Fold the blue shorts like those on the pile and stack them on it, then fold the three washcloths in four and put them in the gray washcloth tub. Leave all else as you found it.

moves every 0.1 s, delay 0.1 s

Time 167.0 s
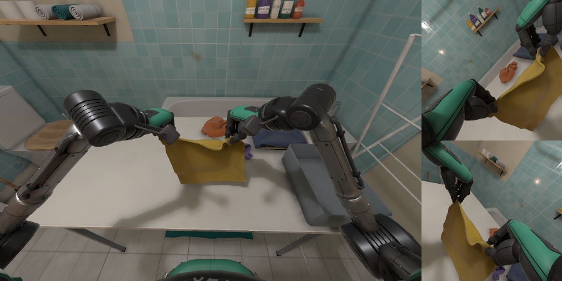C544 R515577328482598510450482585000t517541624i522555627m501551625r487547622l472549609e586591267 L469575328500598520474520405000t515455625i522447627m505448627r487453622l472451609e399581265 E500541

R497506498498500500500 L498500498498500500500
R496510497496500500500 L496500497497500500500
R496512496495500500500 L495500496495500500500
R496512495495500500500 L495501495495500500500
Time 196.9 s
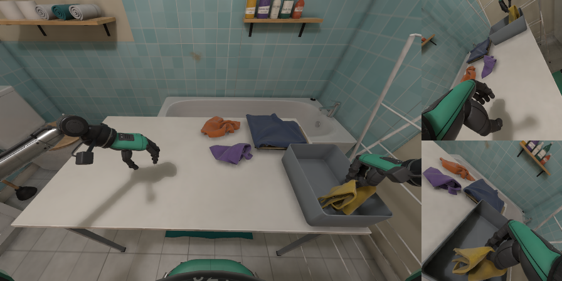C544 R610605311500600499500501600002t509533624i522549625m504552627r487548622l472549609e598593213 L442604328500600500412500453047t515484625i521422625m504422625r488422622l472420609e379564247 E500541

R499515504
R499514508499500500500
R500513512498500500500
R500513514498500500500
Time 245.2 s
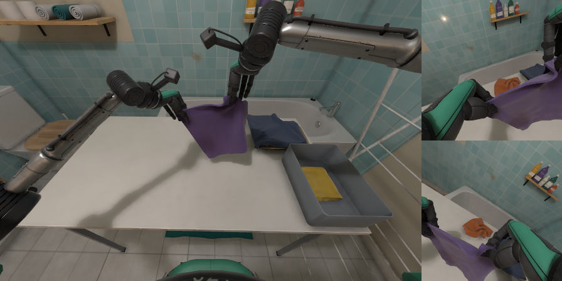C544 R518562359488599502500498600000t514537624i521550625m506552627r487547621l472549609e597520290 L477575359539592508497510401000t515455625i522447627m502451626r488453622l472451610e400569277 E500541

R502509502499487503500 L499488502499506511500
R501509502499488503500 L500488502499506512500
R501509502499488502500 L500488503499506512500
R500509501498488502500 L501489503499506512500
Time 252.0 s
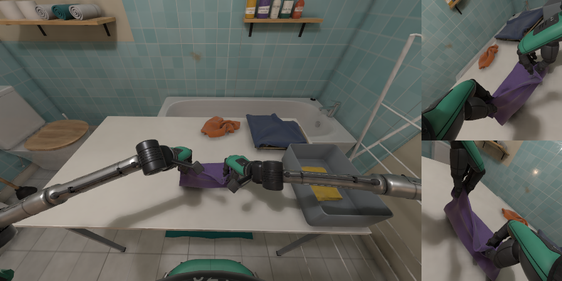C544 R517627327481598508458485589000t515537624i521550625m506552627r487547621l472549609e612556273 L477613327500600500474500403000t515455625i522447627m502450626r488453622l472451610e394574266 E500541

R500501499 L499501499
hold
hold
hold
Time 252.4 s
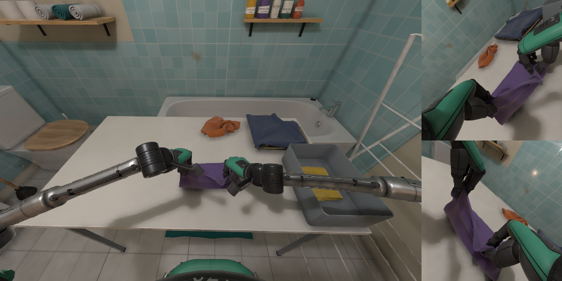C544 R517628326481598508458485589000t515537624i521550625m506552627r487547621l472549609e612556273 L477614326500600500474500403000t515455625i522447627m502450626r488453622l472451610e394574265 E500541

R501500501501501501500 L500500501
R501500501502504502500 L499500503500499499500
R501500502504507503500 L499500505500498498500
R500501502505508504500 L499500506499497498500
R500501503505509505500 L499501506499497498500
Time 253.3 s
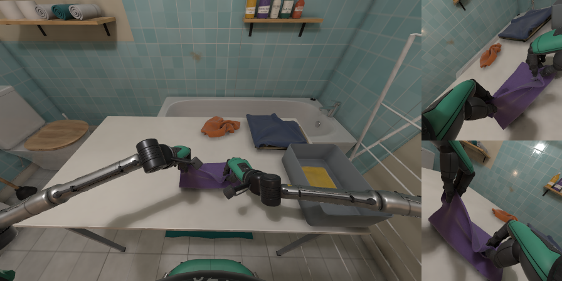C544 R516629328474594523479471594000t514537624i521550625m506552627r487547621l472549609e611565269 L476615330504600499479500402000t515455625i522447627m502450626r488453622l472451610e394575266 E500541

R500501504505510505500 L499503508500497498500
R500501505504510504500 L498503509500497498500
R499502504503511502500 L498504509500497498500
R498502505503511501500 L498505509500497497500
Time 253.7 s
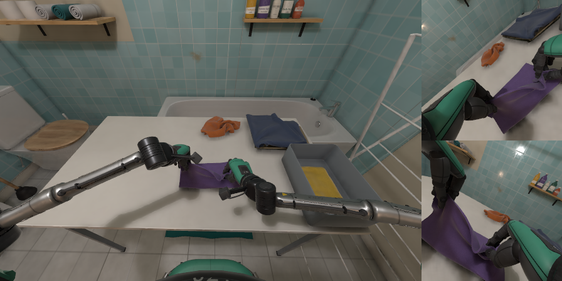C544 R516629330472591531493465594000t514537623i521550625m506552627r487547621l472549609e610569268 L476616334507600498483500401000t515455625i522447627m502450626r488453622l472451610e395576266 E500541

R498502505503511501500e487511506 L498506509500496497500
R499503506503511501500 L498507510500496498500
R499503506503511500500 L499507510500497498500
R499503506502511500500 L499508510500497498500
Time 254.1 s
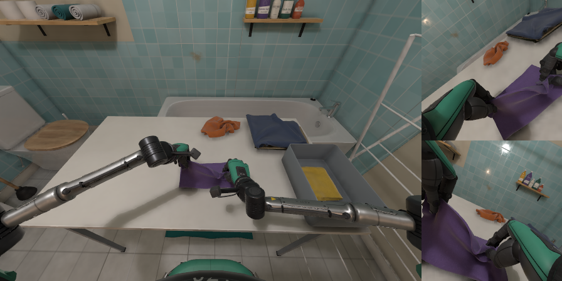C544 R516630333476589539509461592000t514538623i521550625m506552627r487547621l472549609e605574270 L475619338511599499488500401000t514455625i522447627m502450626r488453622l472451610e396577266 E500541

R498503506502512501500 L498509510500496498500e502501502
R498504506502512501500 L499509510500496497500
R498504507502511501500 L498509510500496497500
R498504507499511501500 L498510510500495497500
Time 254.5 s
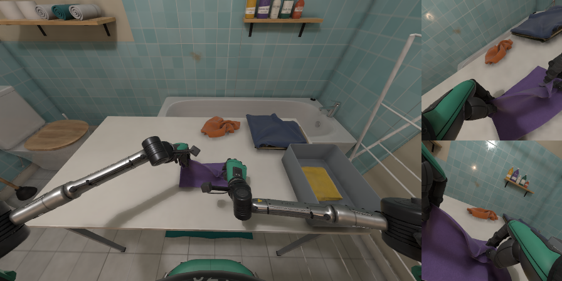C544 R515632336483587546524459588000t513538623i521550625m506553627r487547621l472549609e598580272 L475623342515599499493500400000t514455625i522447627m502450626r488453622l472451610e397578267 E500541

R498504507497511501500 L499511510500495497500
R499504508496511500500 L499512510500495497500
R499504508496511500500e483505508 L498513510500494497500
R499505506496510501500 L499513509500494497500
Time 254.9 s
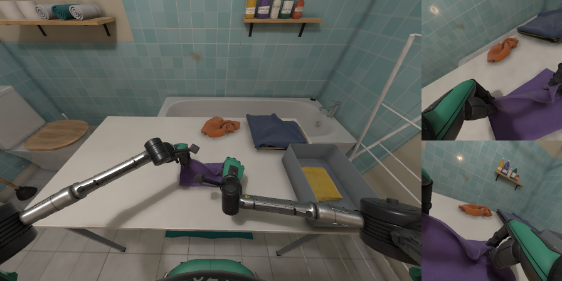C544 R515634339489588545539461584000t513538623i521550625m506553627r487547621l472549609e591584274 L474628347519598500500500400000t514455625i522447627m502450626r488453622l472451610e399580267 E500541

R499505504496509502500 L499512507501495498500
R500505502493507502500 L499511504501496498500
R500504502491504503500 L500509503501496499500
R500505501490503503500 L500508503500496499500
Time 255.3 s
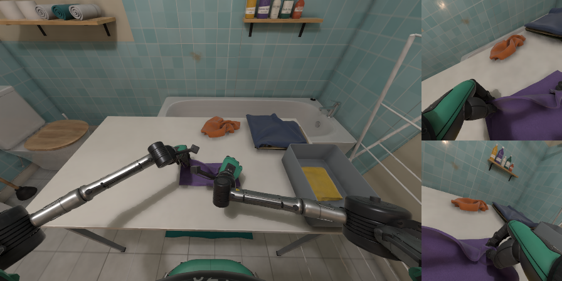C544 R515636341493591540550469581000t513538623i521550625m506553627r487547621l472549609e585586275 L474633350523597502508500400000t514454625i522447627m502450626r488453622l472451610e402582266 E500541

R501505501490502503500 L500509503500496499500
R500504500491502503500 L500507502500497499500
R500503499494501502500 L500504500500498500500
R500502499497501501500 L500502500
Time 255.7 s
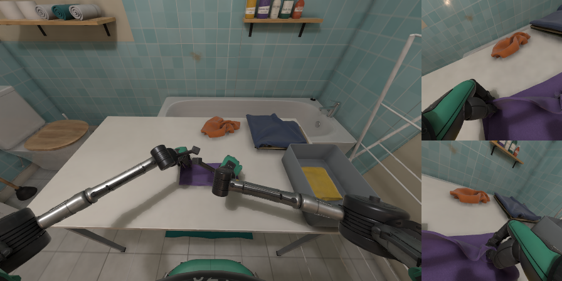C544 R515638341490596526555484582000t513538623i521550625m506553627r487547621l472549609e584586276 L474637351524597503513500401000t514454625i522447627m502450626r488453622l472451610e404585266 E500541

hold
hold
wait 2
L499500501t506461478i496525488m503510494r499497501l500498500
R500499500 L499500503t503486493i498503498m502496498r499491501l498490501
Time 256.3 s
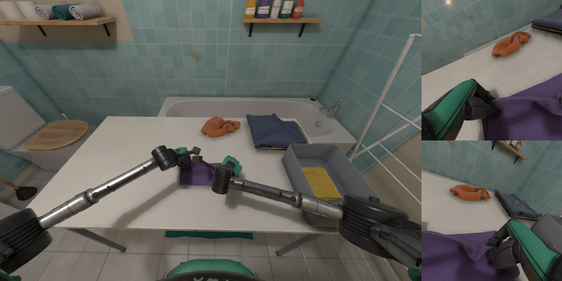C544 R515639341490596524555485582000t513538623i521550625m506553627r487547621l472549609e584586276 L474637351524597503514500401000t514454625i522446627m502450626r488452622l472450610e404585266 E500541

L499501506t501518500i499484500m500480500r498472502l498477501
L499501507t501528500i499478499m501471501r499471501l500476500
L498500507t500535500i498479498m502476499r501481499
L498500506t499520500i499487499m502483498r502492498l501491499
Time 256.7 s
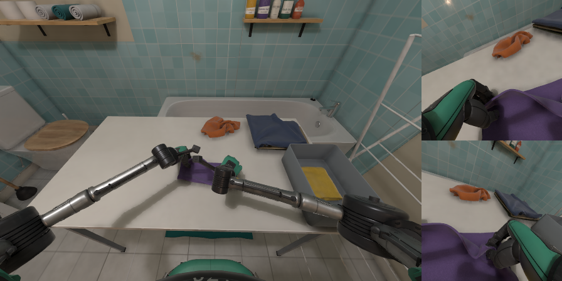C544 R515639341490596524555485582000t513538623i521550625m506553627r487547621l472549609e584586276 L473638354524597503514500401029t516472625i521429626m503428626r486425624l471427610e405585267 E500541

L499501505t499507500i500496500l501494499
L500500504t500499500i500501500m500501500
L500500502m499504501
Lm499505501
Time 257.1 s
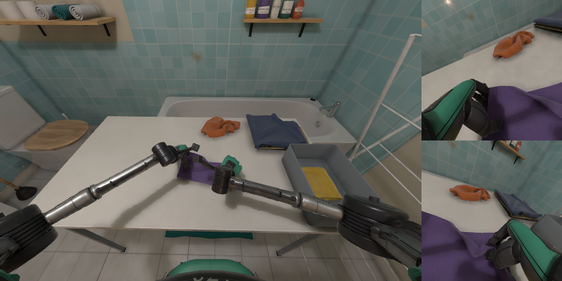C544 R515639341490596524555485582000t513538623i521550625m506553627r487547621l472549609e584586276 L473638356524597503514500401050t515485624i521422626m505419625r488421622l472420609e405585268 E500541

hold
R500500500
L500498500
L499494502
L499487505
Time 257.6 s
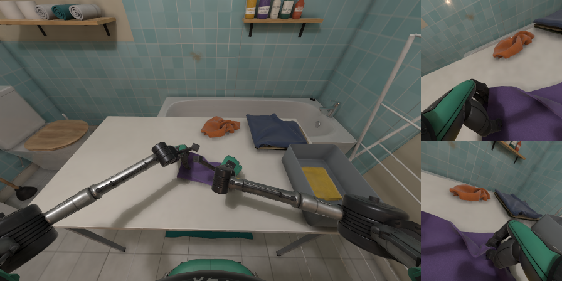C544 R515639341490596524555485582000t513538623i521550625m506553627r487547621l472549609e584586276 L473638356524597503514500401047t515484624i521422626m504422625r488421622l472420609e405584268 E500541

L497481507
L495476508500500499500e494490507
L493476506500501497500e490488503
L490476504501502494500
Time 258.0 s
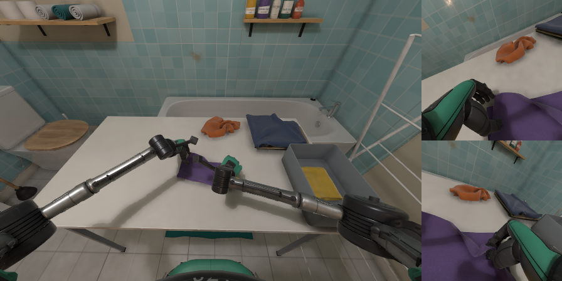C544 R515639341490596524555485582000t513538623i521550625m506553627r487547621l472549609e584586276 L472630358524597503514500401047t515484624i521422626m504422625r488421622l472420609e404582270 E500541

L486477502501502493500
L481479500501502493500
L477480499501502492500
L475482498500501492500
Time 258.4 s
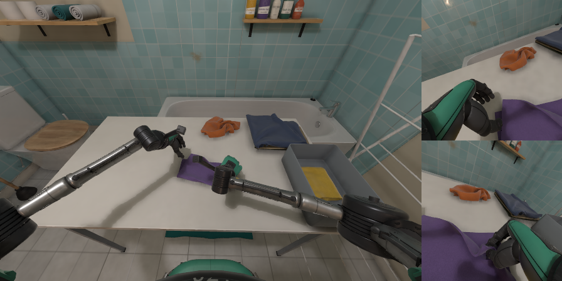C544 R515639341490596524555485582000t513538623i521550625m506553627r487547621l472549609e584586276 L466621359533594504511500401047t515484624i521422626m504422625r488421622l472419609e397577267 E500541

L478486498500501494500
L484490498500501496500
L492495499
L497498499500500499500
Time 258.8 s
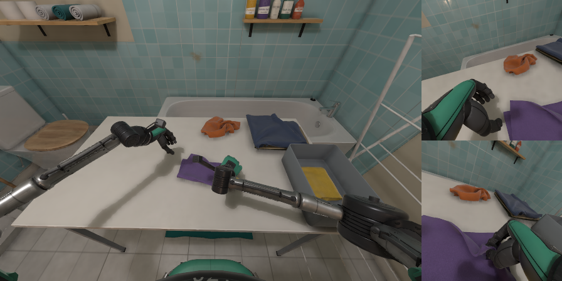C544 R515639341490596524555485582000t513538623i521550625m506553627r487547621l472549609e584586276 L457614358542591504509500400047t515484624i521422626m504422625r488421622l472419609e390572262 E500541

L499500500
hold
R500498500 Lt500498500i500503500m500502500r500503500l500503500
R500493500 L500498499500500499500t500494500
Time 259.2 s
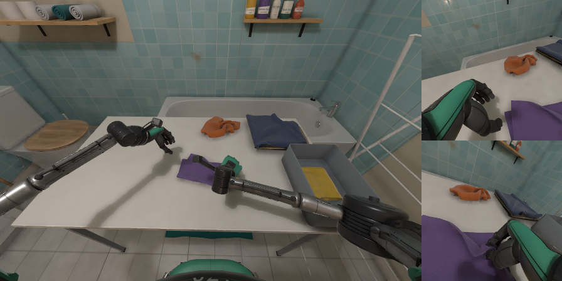C544 R515639341490596524555485582000t513538623i521550625m506553627r487547621l472549609e584586276 L457614358542590504509500400047t515484624i521422626m504422625r488421622l472419609e390572262 E500541

R500486500499500500500e502495505 L499496498500499497500t500498500m500502500r500502500
R499477500499501500500e502493507 L497493497501498495500t500493499i500504499m500502499
R499470500499501500500e501492508 L496491497501497493500t500501500i501500500m500501500
R498467500499501500500 L496489497501497492500
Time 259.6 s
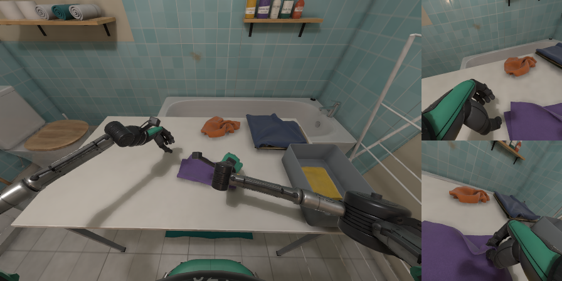C544 R514631341490597524556486582000t513538623i521550625m506553627r487547621l472549609e585584278 L456612357547588506511500401037t515478624i521427625m504425625r488424622l472422609e387570259 E500541

R498467501499502499500 L498490496501497492500
R497468502499502499500 L499490497501497492500i500499500
R497468503499502498500 L501491496501497491500
R496468504499503498500e490490514 L501491495502497491500
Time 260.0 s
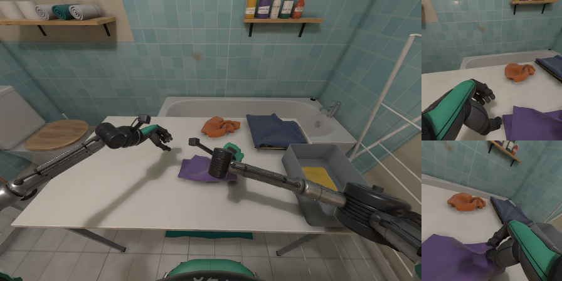C544 R514617342491597523558486581000t513538623i521550625m506553627r487547621l472549609e583581282 L456607356557582509515500401041t515481624i521425625m504425625r488424622l472422609e385569255 E500541

R495468505499503498500e489488515 L501491495502498492500
R495468506499503498500 L501491495501498492500
R495468506498502498500 L501491495501497491500
R495468507498502498500 L502491494502497491500
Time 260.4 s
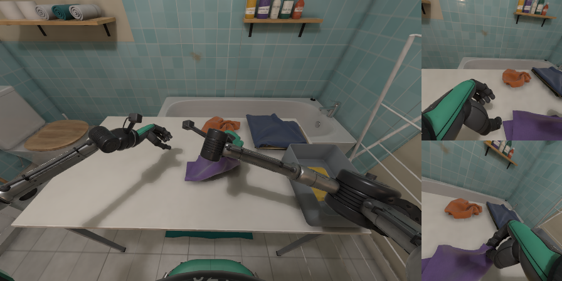C544 R512605344495597522560485578000t513538623i521549625m506553627r487547621l472549609e579577287 L456604355565575513519501402041t515481624i521425625m504425625r488424622l472422609e383568252 E500541

R495468507499503499500e488481517 L503491494502498492500
R494469507500503499500e496460524 L503493494501498492500
R495469507499502498500e500445526 L503493495501497491500
R496468507499502498500e499445521 L502493495502497492500
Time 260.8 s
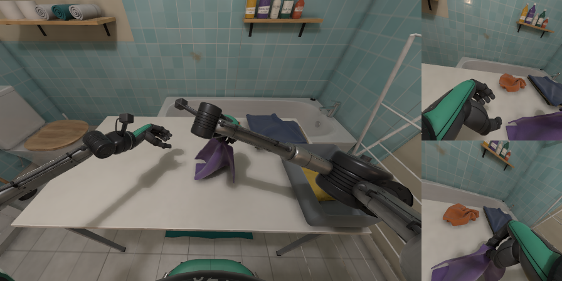C544 R510592347498598521563485576000t513538623i521549625m506553627r487547621l472549609e574567295 L458600352574566517522501403041t515481624i521425625m504425625r488424622l472422609e382567249 E500541

R496468506499502498500e496452515 L503493494502497492500e497497492
R496467505499502498500e492456511 L505493494502497492500
R496467505498502498500e493461507 L506492495502497493500
R496468505498502499500e491463505 L508493495502497494500
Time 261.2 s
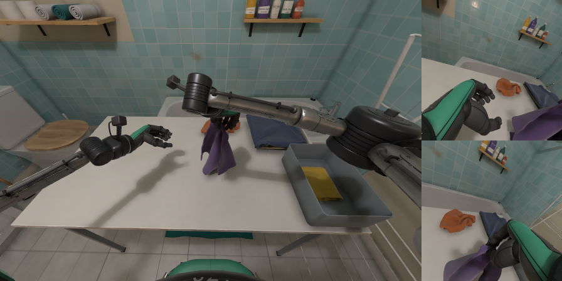C544 R508578350502598520565484574000t513538623i521549625m506553627r487547621l472549609e573546302 L460596350580556522527500404041t515481624i521425625m504425625r488424622l472422609e380567245 E500541

R496468506499503499500e490464503 L510493495502497494500
R497468506499503498500e490467501 L511494495502496494500
R497467506499502498500e491468499 L512494496502496494500
R496468505499502498500e489469498 L513494496502497493500
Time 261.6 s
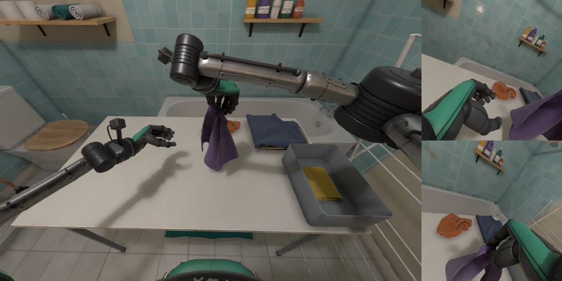C544 R507563353505598518568484572000t512538623i521549625m506553627r487547621l472549609e568527303 L464593348584547529532501405041t515481624i521425625m504425625r488424622l472422609e384574241 E500541

R496469505499502498500e489473498 L514495496502497494500
R497474505e491475496 L512495496502497495500
R499481504499501499500e494477495 L508496498501497496500
R499489502 L505498499
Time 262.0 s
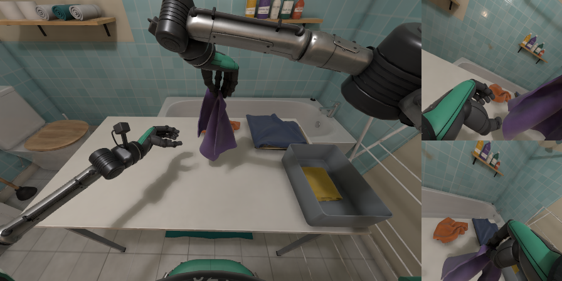C544 R505552355508598516569483570000t512538623i521549625m506553627r487547621l472549609e564519302 L469591347586539533536501407041t515481624i521425625m504425625r488424622l472422609e388581239 E500541

hold
hold
R501500500
L500500499
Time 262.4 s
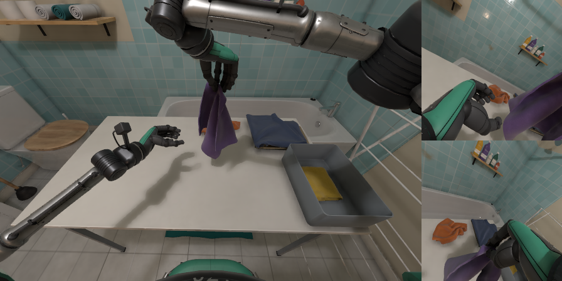C544 R505549356508598516569483570000t512538623i521549625m506553627r487547621l472549609e563515301 L470590347586538535537500407041t515481624i521425625m504425625r488424622l472422609e390583238 E500541

hold
hold
hold
hold
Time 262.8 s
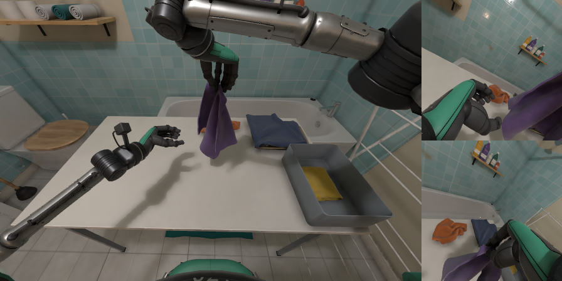C544 R505549356508598516569483570000t512538623i521549625m506553627r487547621l472549609e563515301 L470590347586538535537500407041t515481624i521425625m504425625r488424622l472422609e390583238 E500541

L500500500
hold
hold
hold
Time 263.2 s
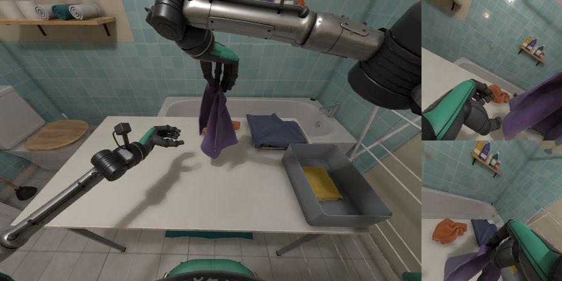C544 R505549356508598516569483570000t512538623i521549625m506553627r487547621l472549609e563515301 L470590347586538535537500407041t515481624i521425625m504425625r488424622l472422609e390583238 E500541

hold
hold
hold
hold
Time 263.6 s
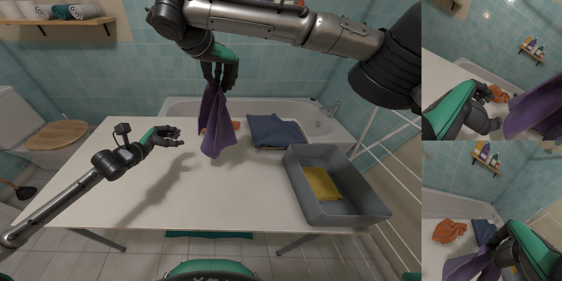C544 R505549356508598516569483570000t512538623i521549625m506553627r487547621l472549609e563515301 L470590347586538535537500407041t515481624i521425625m504425625r488424622l472422609e390583238 E500541

hold
hold
hold
hold
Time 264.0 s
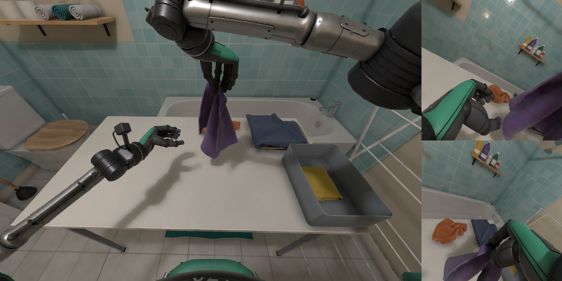C544 R505549356508598516569483570000t512538623i521549625m506553627r487547621l472549609e563515301 L470590347586538535537500407041t515481624i521425625m504425625r488424622l472422609e390583238 E500541

hold
hold
hold
hold
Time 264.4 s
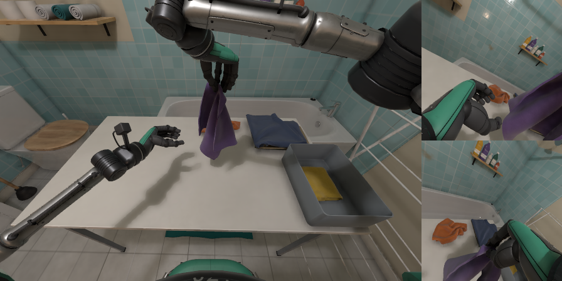C544 R505549356508598516569483570000t512538623i521549625m506553627r487547621l472549609e563515301 L470590347586538535537500407041t515481624i521425625m504425625r488424622l472422609e390583238 E500541

hold
hold
hold
hold
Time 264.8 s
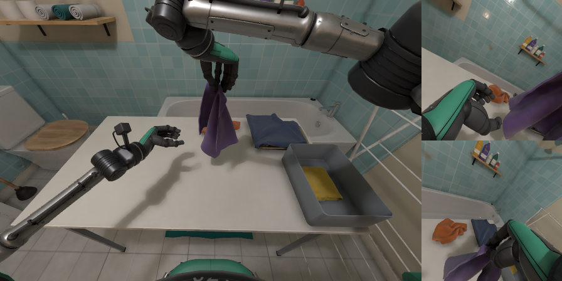C544 R505549356508598516569483570000t512538623i521549625m506553627r487547621l472549609e563515301 L470590347586538535537500407041t515481624i521425625m504425625r488424622l472422609e390583238 E500541

hold
hold
hold
hold
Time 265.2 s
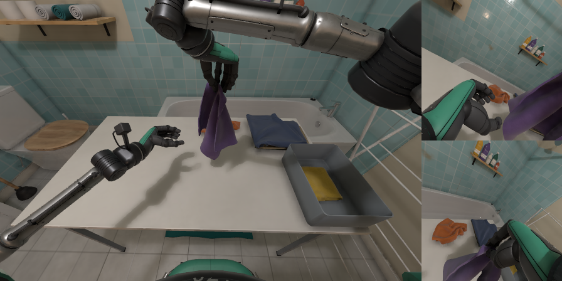C544 R505549356508598516569483570000t512538623i521549625m506553627r487547621l472549609e563515301 L470590347586538535537500407041t515481624i521425625m504425625r488424622l472422609e390583238 E500541

hold
hold
hold
hold
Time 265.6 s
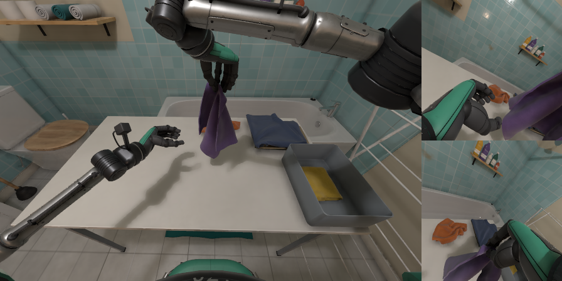C544 R505549356508598516569483570000t512538623i521549625m506553627r487547621l472549609e563515301 L470590347586538535537500407041t515481624i521425625m504425625r488424622l472422609e390583238 E500541

hold
hold
hold
hold
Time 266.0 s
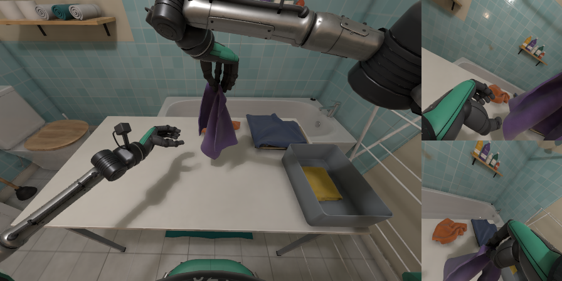C544 R505549356508598516569483570000t512538623i521549625m506553627r487547621l472549609e563515301 L470590347586538535537500407041t515481624i521425625m504425625r488424622l472422609e390583238 E500541

hold
hold
hold
hold
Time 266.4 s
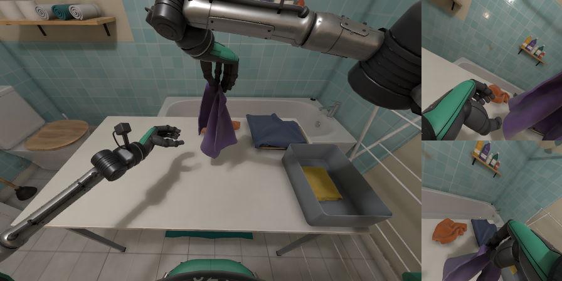C544 R505549356508598516569483570000t512538623i521549625m506553627r487547621l472549609e563515301 L470590347586538535537500407041t515481624i521425625m504425625r488424622l472422609e390583238 E500541

hold
hold
hold
hold
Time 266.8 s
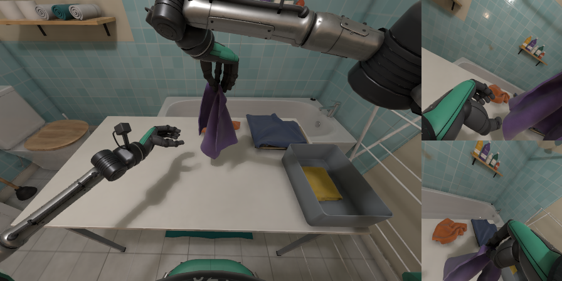C544 R505549356508598516569483570000t512538623i521549625m506553627r487547621l472549609e563515301 L470590347586538535537500407041t515481624i521425625m504425625r488424622l472422609e390583238 E500541

hold
hold
hold
hold
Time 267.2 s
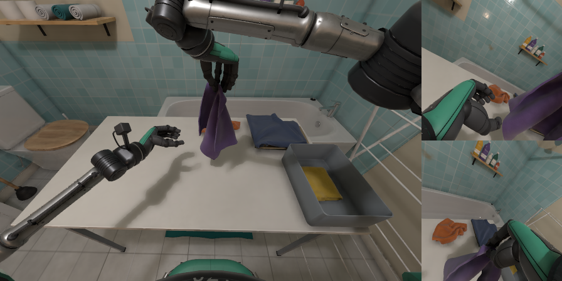C544 R505549356508598516569483570000t512538623i521549625m506553627r487547621l472549609e563515301 L470590347586538535537500407041t515481624i521425625m504425625r488424622l472422609e390583238 E500541

hold
hold
hold
hold
